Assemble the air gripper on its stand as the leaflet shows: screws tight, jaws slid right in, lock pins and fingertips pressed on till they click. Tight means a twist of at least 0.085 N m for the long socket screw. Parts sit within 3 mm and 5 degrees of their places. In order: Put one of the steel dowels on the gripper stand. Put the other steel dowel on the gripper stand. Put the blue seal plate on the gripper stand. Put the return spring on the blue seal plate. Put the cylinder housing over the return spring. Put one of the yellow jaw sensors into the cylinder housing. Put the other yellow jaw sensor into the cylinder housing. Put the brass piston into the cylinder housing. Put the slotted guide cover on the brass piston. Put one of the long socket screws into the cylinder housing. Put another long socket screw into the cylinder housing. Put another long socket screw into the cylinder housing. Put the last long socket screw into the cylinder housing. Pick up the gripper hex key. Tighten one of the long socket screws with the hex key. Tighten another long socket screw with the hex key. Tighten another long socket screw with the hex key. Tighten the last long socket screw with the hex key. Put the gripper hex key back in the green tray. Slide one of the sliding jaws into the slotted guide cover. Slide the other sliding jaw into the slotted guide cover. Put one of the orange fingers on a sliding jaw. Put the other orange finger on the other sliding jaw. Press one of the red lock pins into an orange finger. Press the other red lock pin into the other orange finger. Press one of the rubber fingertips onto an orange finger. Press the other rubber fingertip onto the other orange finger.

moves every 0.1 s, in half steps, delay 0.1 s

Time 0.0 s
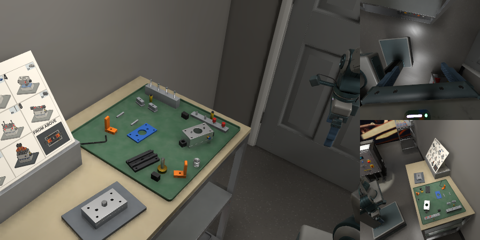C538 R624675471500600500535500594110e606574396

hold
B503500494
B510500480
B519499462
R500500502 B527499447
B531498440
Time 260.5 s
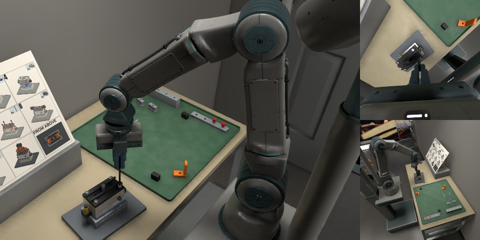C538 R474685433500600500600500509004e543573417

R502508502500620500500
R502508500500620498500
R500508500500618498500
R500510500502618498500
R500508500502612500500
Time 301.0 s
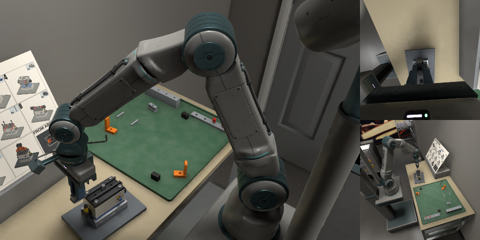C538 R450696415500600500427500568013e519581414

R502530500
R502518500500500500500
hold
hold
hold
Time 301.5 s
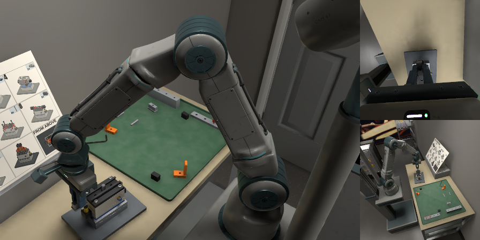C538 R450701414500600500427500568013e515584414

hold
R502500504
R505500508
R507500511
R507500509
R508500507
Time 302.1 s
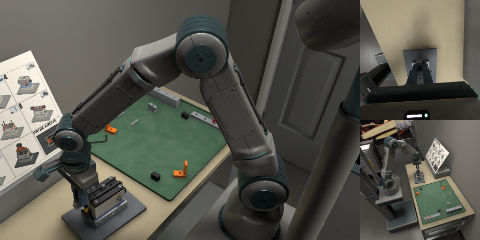C538 R451702416500600500427500568013e516583415

R507498509
R507498509
R507500509
R507500509
R507498509
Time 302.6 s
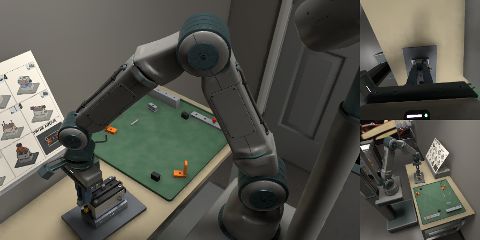C538 R453702418500600500427500568013e517583415

R507498509
R507500509
R509500509
R509498509
R507498509
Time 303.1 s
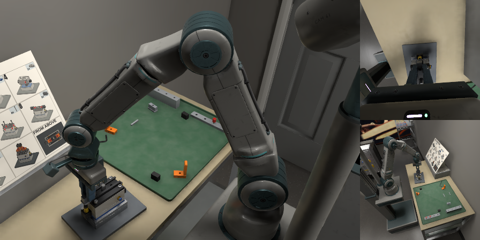C538 R455702420500600500427500568013e518582416

R507500509
R508500507
R508498507
R507498509
R507500509
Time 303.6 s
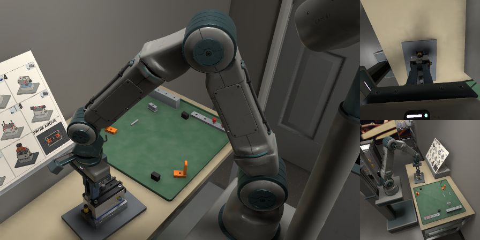C538 R457702422500600500427500568013e520581417

R508500507
R508498507
hold
hold
hold
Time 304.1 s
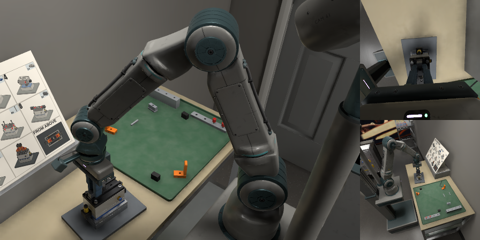C538 R459702424500600500427500568013e521581417

R500500500500500500514
R500500500500500500506
hold
hold
R500490500
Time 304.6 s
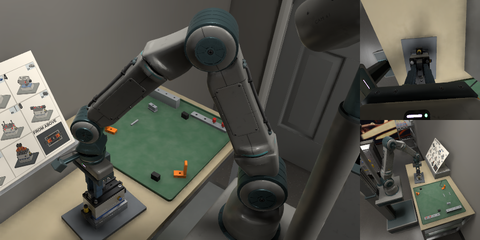C538 R458702424500600500427500568019e521581417

R500474498
R503458514500506500500
R511448547500516500500
R514460583500526500508
R518484610500536500500
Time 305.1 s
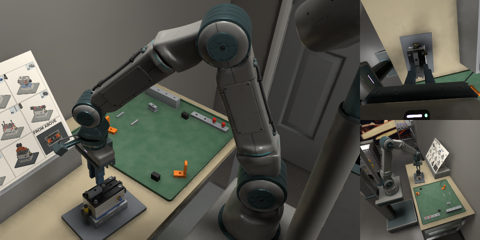C538 R460692430500600500433500574020e527578418

R521504624500542500500
R527510626500544500500
R533510627500542500500
R535508627502542500500
R535506627502544500500
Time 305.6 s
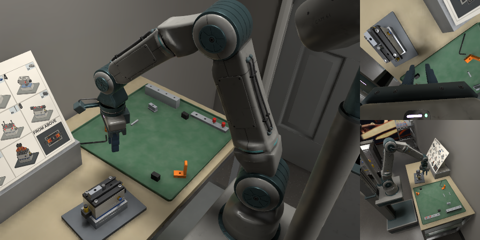C538 R467693464500600500466500594027e526580427

R535510625500544500500
R535510627500544500500
R533508629502544500500
R531508629502542500500
R529508626500542500500e472540560
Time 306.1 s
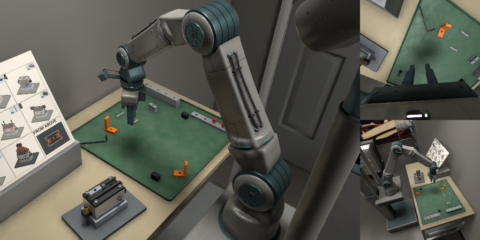C538 R476695499500600500508500600027e522585441

R531506629500544500500
R531502629502544500500
R533502629502542500500
R531506629500542500500
R527512624500542500500
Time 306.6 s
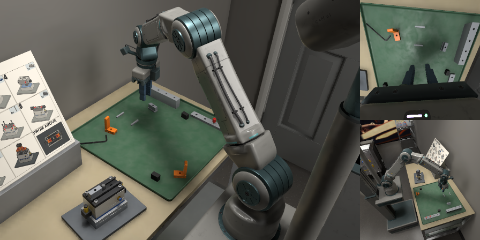C538 R485696534500600500547500588027e516598459

R524518614502538500500
R516530587502528500500
R510550551502518500500
R504566522
R501570508
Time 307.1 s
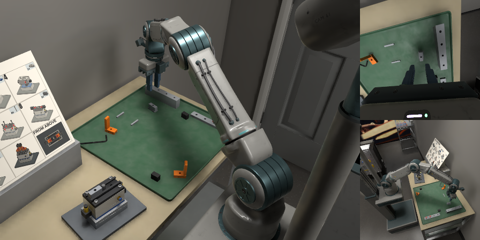C538 R490706557501600500569500573027e515617478

R500560502
R500544498
R500526498
hold
hold
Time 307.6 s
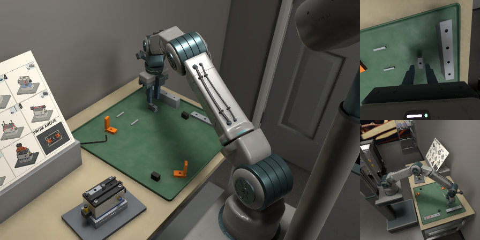C538 R490718558501600500568500573027e514623481

hold
hold
R500512500
R502524500
R502532500
R502532500
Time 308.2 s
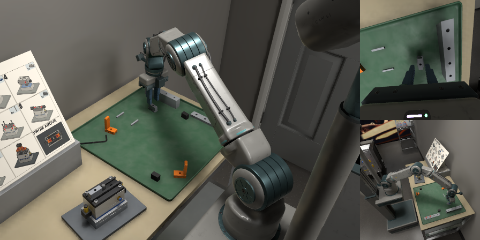C538 R490721558501600500568499573027e514624482

R500528500
R500520500
hold
hold
R500500500500500500473
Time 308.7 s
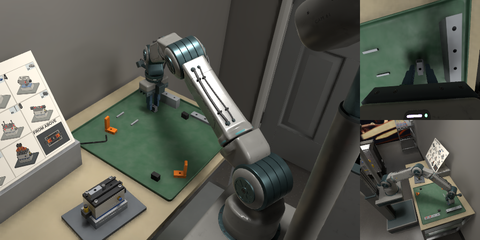C538 R490727558501600500568500573027e513627483

hold
hold
hold
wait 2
R500480498
R500456498
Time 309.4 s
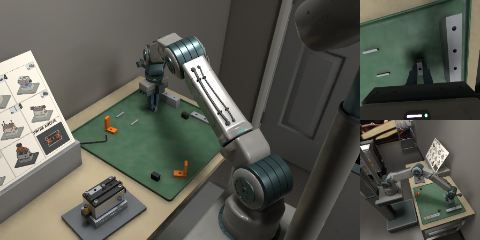C538 R490727558501600500568500573013e513627483

R500420500e503466482
R500392502e508456476
R500378496e514448475
R501382482498494500500e514444469
R496414444498478500500
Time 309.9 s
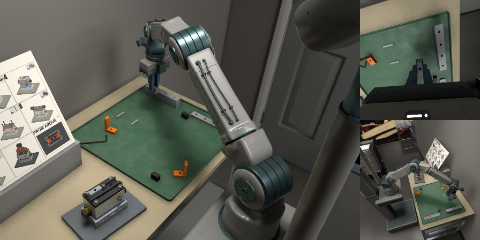C538 R490701557500600500568500573013e515617478

R489452401500462500500
R485480379500454500500
R487492375500450500500
R483498374498448500500
R481496372498448498500
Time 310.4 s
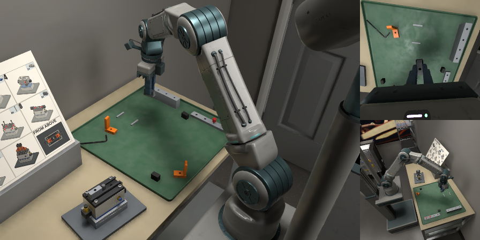C538 R487692529500600500535500594013e519596459

R481498370500450498500
R485500371500450500500
R487500369498450500500
R485500369498448500500
R483498370500448500500
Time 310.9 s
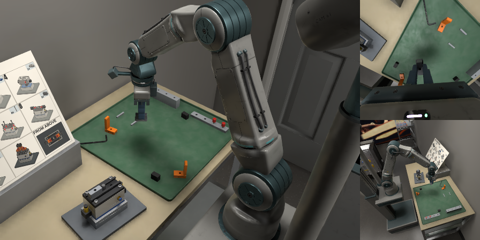C538 R483692493500600500487500599013e528582440

R483496370500450500500
R483496370498450500500
R483498372498450500500
R486502381500452500500
R490508393500458500500
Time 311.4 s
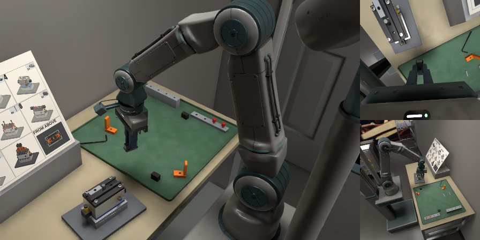C538 R478691458500600501443499582013e536576425

R493528423498470500500
R493544455498482500500
R495542480
R498532494500498500500
R502516500
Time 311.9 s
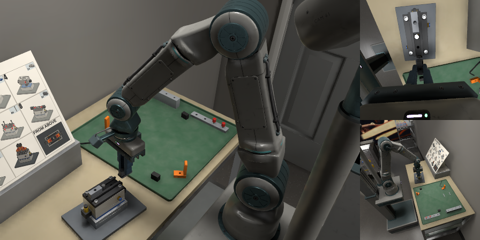C538 R476700443500600500427500569013e534576422

hold
hold
hold
R500500500
R498500498
R494502494
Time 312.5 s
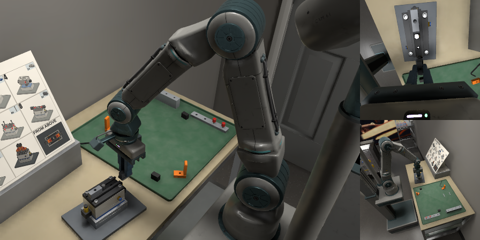C538 R477701443500600500427500569013e532577423

R493502491
R492500493
R492498493
R493500491
R493500491
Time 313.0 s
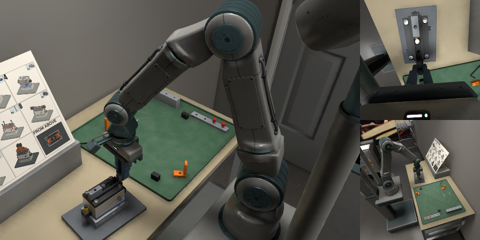C538 R475701441500600501427500569013e531577423

R493498491
R492500493
R492500493
R493500491
R495498492
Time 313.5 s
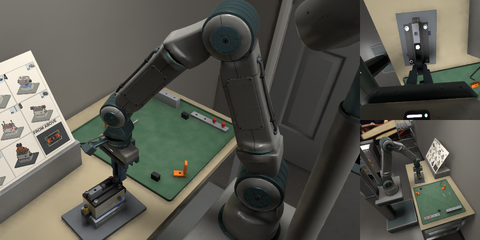C538 R473701439500600500427500569013e530577422

R494498494
R492500493
R493500491
R493498491
R492498493
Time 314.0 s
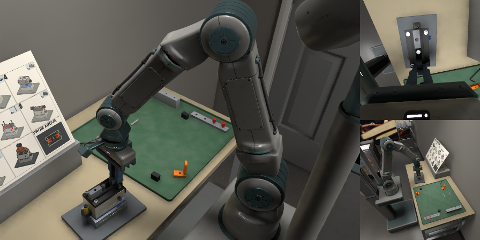C538 R471701437500600500427500569013e529578422

R492500493
R493500491
R493498491
R494498494
R494500496
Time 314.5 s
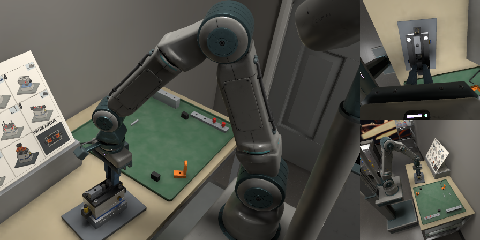C538 R469701435500600500427500569013e528578421

R496500496
hold
hold
hold
R500500500500500500515
R500500500500500500506
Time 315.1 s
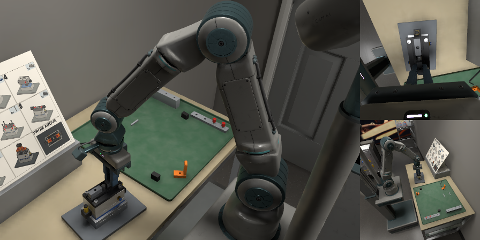C538 R468702434500600500427500569013e527578421

hold
hold
R500490502
R500474502
R513460511500506500500
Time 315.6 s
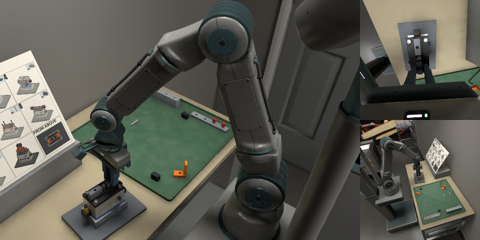C538 R468700434500600500427500569019e528578421

R534450526502516498500
R563458547502528496517
R590482566502540496500
R605502578502548494500
R609510576503548492500
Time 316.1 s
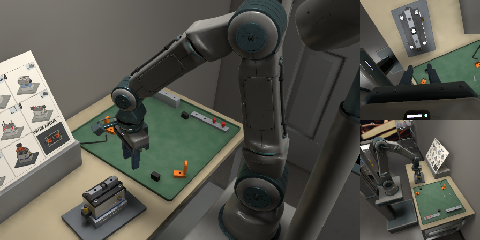C538 R484691446502600502446500584036e541574419

R607510574503548492500
R605506576502548494500
R597510573502544494500
R582522564502538494500
R557540544502528494500
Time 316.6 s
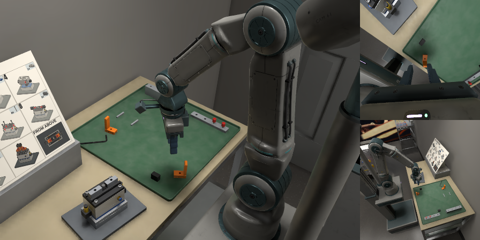C538 R511694466508600501487500599036e550572421

R531556522500514496500
R511556509500504498500
R504544502
R502526500
hold
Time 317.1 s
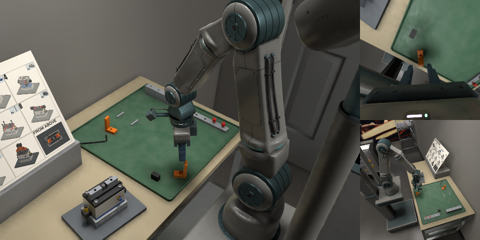C538 R517707470510599500497500600036e541575429

hold
hold
R500514502
R500530504
R500538504500502500500
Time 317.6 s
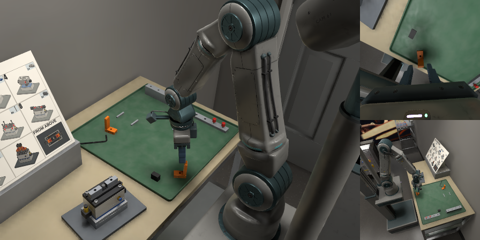C538 R517709471510599500497500600036e539576431

R500538502
R500536500
R500534502
R500532502
R502532500
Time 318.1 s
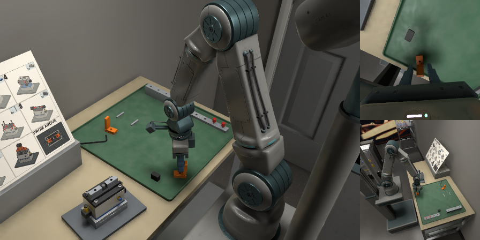C538 R517719471510599500498500600036e531581438

R502532498
R500532500
R500528500
R500524500
R500514500
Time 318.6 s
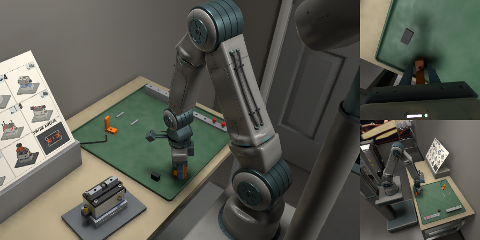C538 R518728471510599500498500600036e525585445

hold
hold
R500500500500500500464
hold
hold
hold
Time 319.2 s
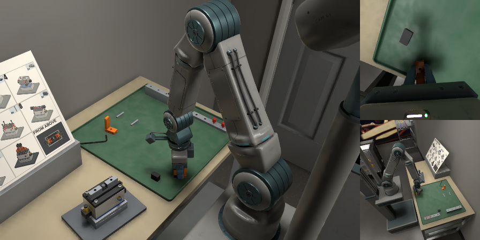C538 R518729471510599500498500600021e523587446

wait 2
R500480500
R498456500
R498422500
R498394502
R498378500
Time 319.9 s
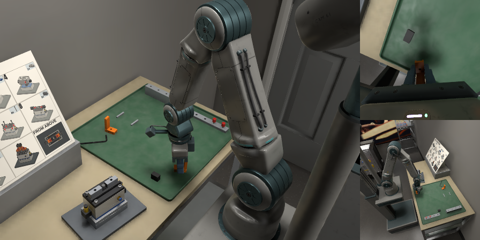C538 R517720471510599500498500600021e530581439

R492380493500496498500
R466408472500484498500
R434442447500474498500
R411470430500466500500
R405486421498462500500
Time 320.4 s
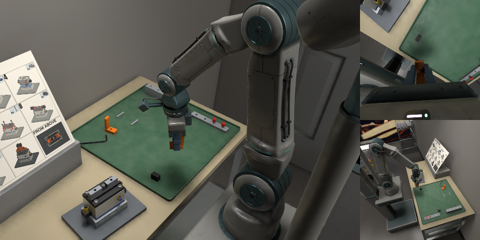C538 R510693465511599502487499599021e549572421

R403492419498462500500
R400492417498462500500
R397492419500460502500
R399494421500460502500
R401496423498462502500
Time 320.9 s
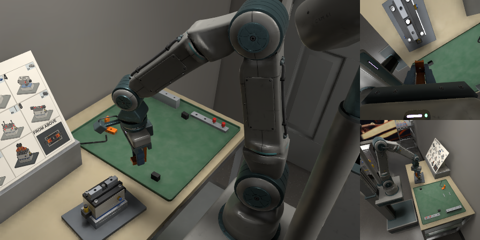C538 R483690443510599506453499588021e541574419

R405500427498464500500
R422516440500470500500e441522490
R443530456500478502500
R468532474500488502500
R489528491
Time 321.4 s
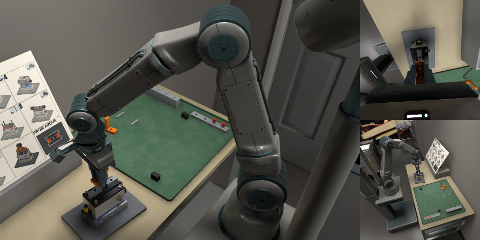C538 R460693426507599508429500570021e525579417

R498516498
hold
hold
R502500502
hold
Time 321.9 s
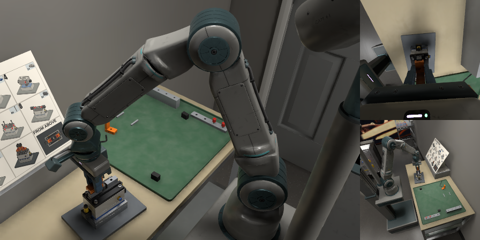C538 R459696424507599508427499569021e522580417

R500502500
R500504500498500500500
R500508500
R500510500
R500508498
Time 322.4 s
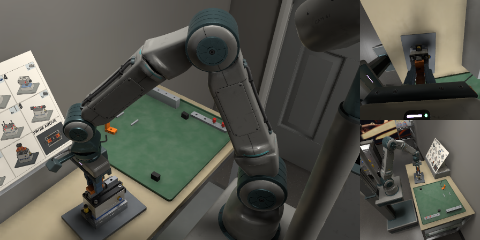C538 R459698425507599507427500569021e521581417

R500508498
R500506500
R500504500
hold
hold
R500502500500500500514
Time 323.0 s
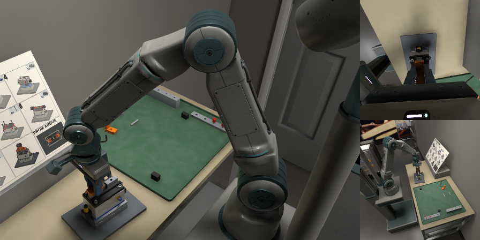C538 R459699424507599507427500569021e520581417

R500502500500500500506
hold
hold
R500490500
R500474502
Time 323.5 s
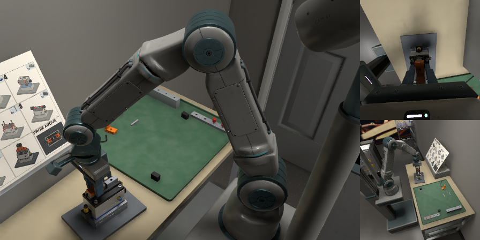C538 R459700424507599507427500569027e520582417

R500458502
R500448502
R500444500
R500444500
R505444516500506500500
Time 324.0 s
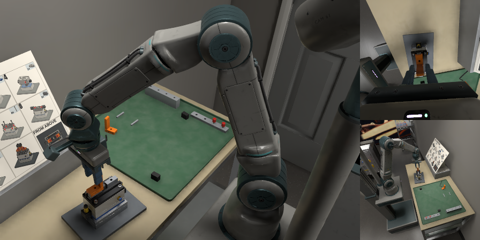C538 R459687424507599507427500569027e526578417

R515444547498516500500
R526460580498528502505
R535482607498538502500
R536498621498544502500
R535504625498546502500
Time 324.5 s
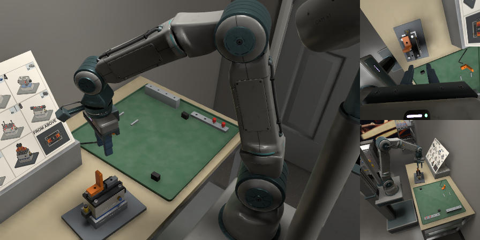C538 R465677444507600504446500584032e535576419

R529504624500546504500
R521502622500544504500
R513502623500544504500
R505504627500546504503
R491504628502546502500
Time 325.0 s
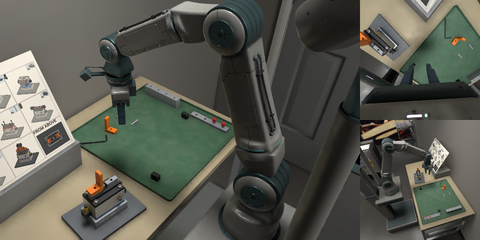C538 R471678478504600500486500599032e532578429

R475506627502546502496
R457506623502544504500
R446506618502542504500
R445514604502538504500
R452530585502532504500
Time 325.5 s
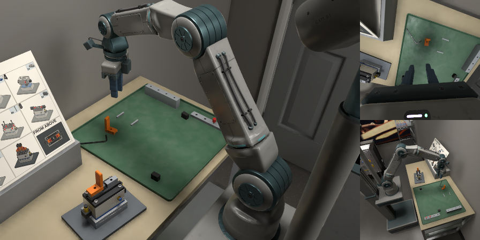C538 R461679511502600499527500596030e517591447

R466544556502522502500
R482558523502510502500e469536518
R492564503e479522507
R498564498
R500562500500500500500
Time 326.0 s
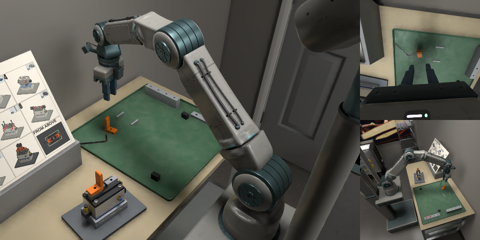C538 R455693521500600500540500592030e507604456

R500562498
R498556498
R498542500
R500526500
R500510500
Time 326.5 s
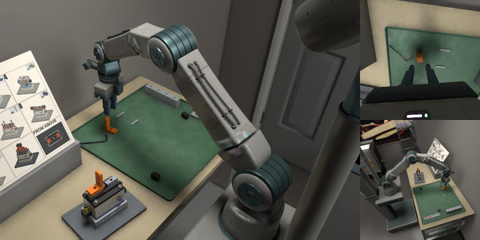C538 R454708521500600500540500591030e503609459

hold
hold
R500514498
R502528498
R502536498
